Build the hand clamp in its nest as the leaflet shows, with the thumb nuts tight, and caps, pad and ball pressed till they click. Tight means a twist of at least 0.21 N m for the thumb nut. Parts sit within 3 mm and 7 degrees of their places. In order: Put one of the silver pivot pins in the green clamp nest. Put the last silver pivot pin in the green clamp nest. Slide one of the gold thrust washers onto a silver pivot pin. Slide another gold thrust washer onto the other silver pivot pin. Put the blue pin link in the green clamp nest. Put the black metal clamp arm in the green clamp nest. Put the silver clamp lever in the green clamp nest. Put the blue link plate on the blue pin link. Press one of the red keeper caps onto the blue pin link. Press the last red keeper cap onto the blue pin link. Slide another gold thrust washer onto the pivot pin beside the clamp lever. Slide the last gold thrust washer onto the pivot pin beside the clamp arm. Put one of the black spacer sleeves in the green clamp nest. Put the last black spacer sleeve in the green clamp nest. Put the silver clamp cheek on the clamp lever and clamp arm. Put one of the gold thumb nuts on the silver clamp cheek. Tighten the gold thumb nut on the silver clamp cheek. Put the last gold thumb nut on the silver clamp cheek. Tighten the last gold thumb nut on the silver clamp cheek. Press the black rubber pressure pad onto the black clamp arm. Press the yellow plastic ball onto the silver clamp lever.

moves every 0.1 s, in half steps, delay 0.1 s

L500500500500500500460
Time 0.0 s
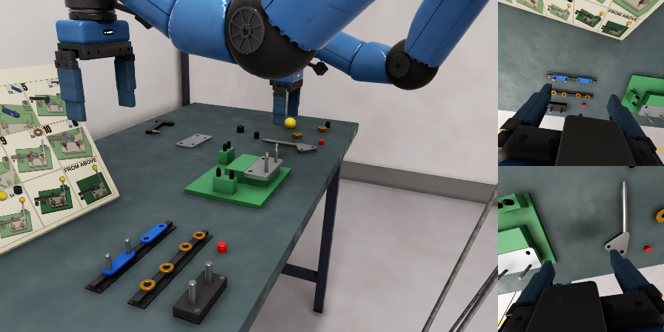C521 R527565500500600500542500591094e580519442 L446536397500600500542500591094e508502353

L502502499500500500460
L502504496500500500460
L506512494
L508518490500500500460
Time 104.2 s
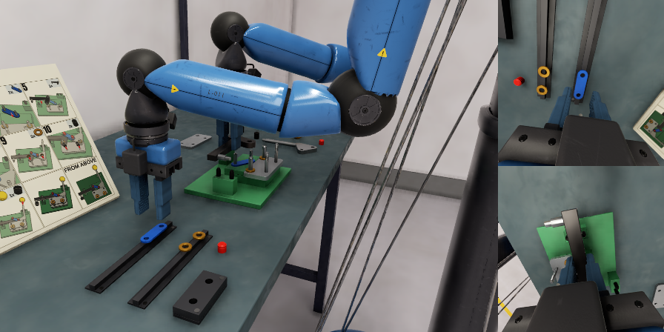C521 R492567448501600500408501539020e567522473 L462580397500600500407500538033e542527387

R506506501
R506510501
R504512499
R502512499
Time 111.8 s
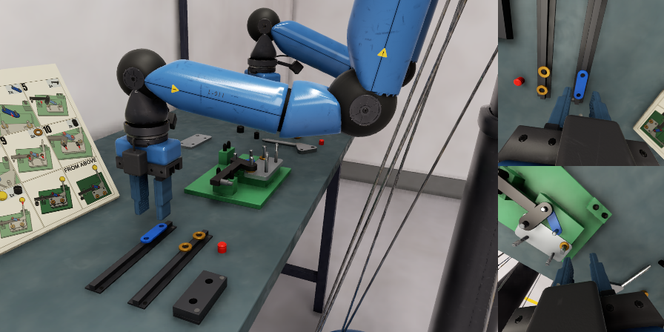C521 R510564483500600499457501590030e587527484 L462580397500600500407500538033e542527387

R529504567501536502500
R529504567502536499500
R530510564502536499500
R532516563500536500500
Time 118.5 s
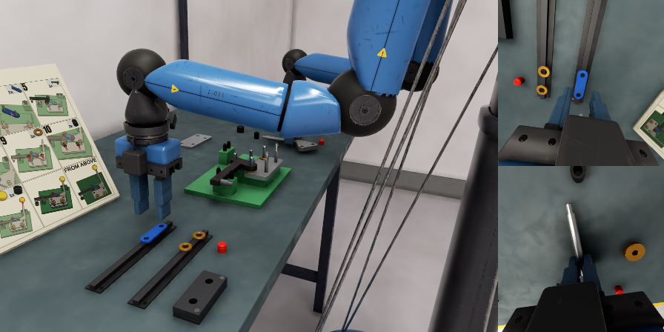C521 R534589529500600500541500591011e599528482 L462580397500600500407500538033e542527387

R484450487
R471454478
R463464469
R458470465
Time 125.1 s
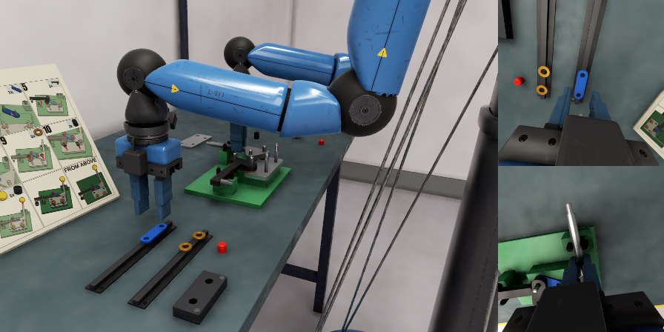C521 R497580481500600500537500593011e576525483 L462580397500600500407500538033e542527387

R500504500
R500506500
R500498500
hold
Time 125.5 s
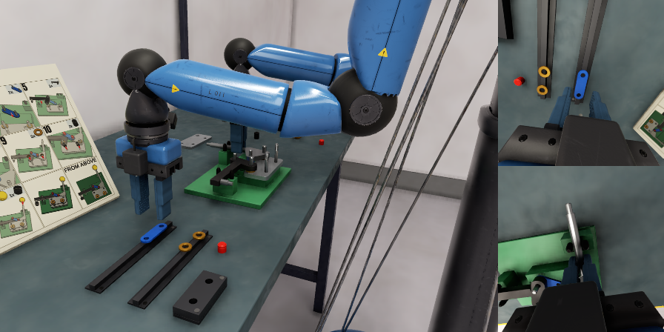C521 R497580481500600499537501593011e576525483 L462580397500600500407500538033e542527387

R500498500
hold
hold
hold
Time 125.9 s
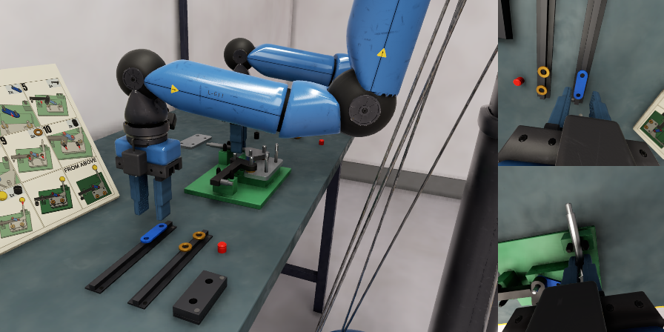C521 R496580482500600500537500593011e576525483 L462580397500600500407500538033e542527387

R502500499500500500519
hold
hold
hold
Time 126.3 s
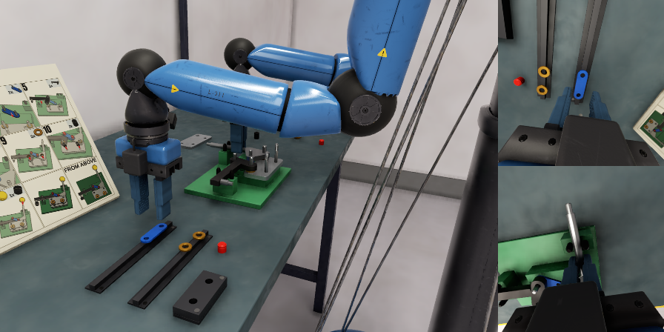C521 R497580481500600500537500593011e576525483 L462580397500600500407500538033e542527387

hold
hold
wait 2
R498494501
R498486501500500500505
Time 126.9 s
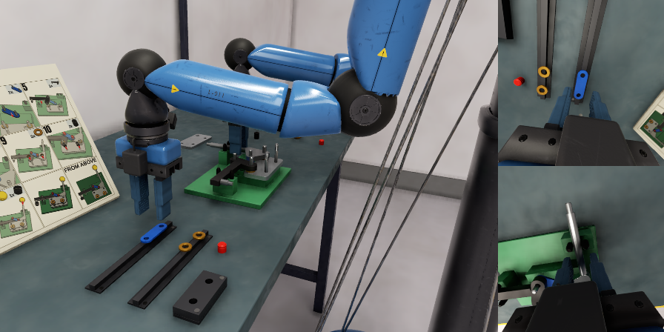C521 R497581481500600500537500593030e577525483 L462580397500600500407500538033e542527387

R498476501
R500466500
R503456501500502500500
R510452508500502500504
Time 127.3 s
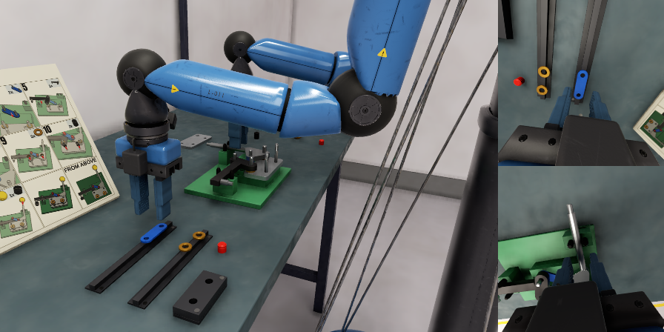C521 R496576482500600499537501593031e576525483 L462580397500600500407500538033e542527387

R531460525502502499497
R551476541
R563492549
R567502552
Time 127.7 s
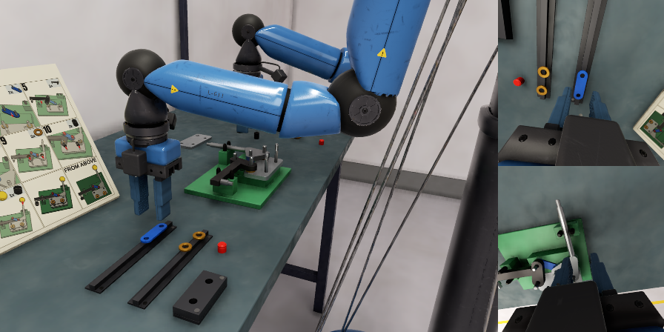C521 R502567487500600500538500592032e581526484 L462580397500600500407500538033e542527387

R564506551500502500500
R562506550
R562506550
R563506549502502499500
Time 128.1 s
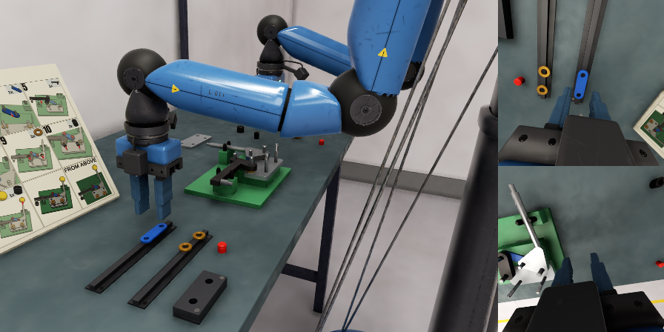C521 R517568498499600500539501592032e593528484 L462580397500600500407500538033e542527387

R566506550
R566504550
R566506550502502499500
R569510551
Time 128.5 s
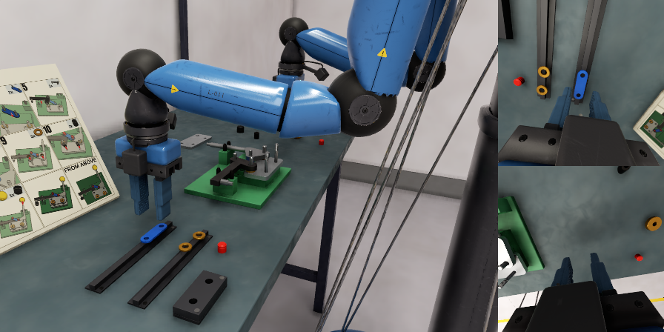C521 R531569509500600500540500592032e604527481 L462580397500600500407500538033e542527387

R567512552500502500500 L500502500
R563512552 L500506500
R557520551502502499500 L499512498
R551530548 L499518498
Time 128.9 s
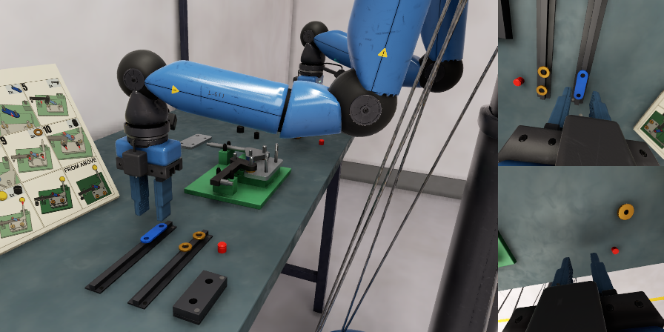C521 R546572521499600499541501591032e610526475 L462580397500600500407500538033e542527387

R541534540 L499518498
R531534532 L501518497
R523530528502502499500 L501518497
R520524523 L500518500
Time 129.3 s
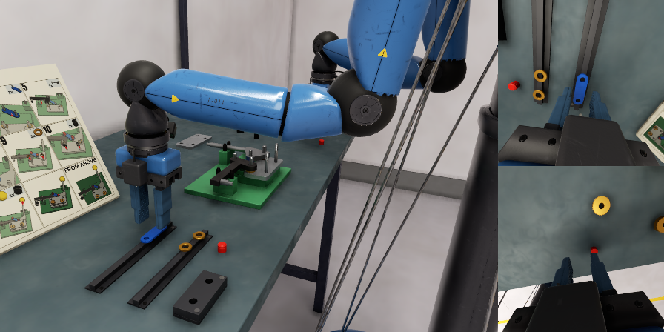C521 R555579530499600500542501591032e609526471 L462584396500600500407500538033e542527387

R514516515 L500512500
R510510508 L500506500
hold
R503502501
